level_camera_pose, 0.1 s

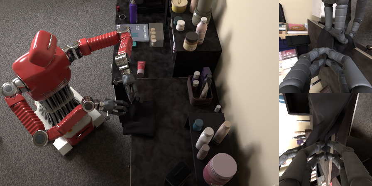R -84 1268 739, 91 40 9, -40 92 -4, 1, tips 18 -7 148, 18 10 148, -18 7 147, -18 -8 147. L -38 1192 764, 27 57 -77, -18 82 54, 0, tips 19 3 147, 18 -6 148, -18 -9 148, -18 6 148. Camera 1300, 0 83 56, 100 0 0
R479817435591540509460592496001t500500500i500500500m500500500r500500500 L490798441527557423482582554000t500500500i500500500m500500500r500500500

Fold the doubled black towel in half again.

R477817435591539512461592494000t500528483i500461475m500463475r500537475 Lt500475484i500538473m500540473r500462473
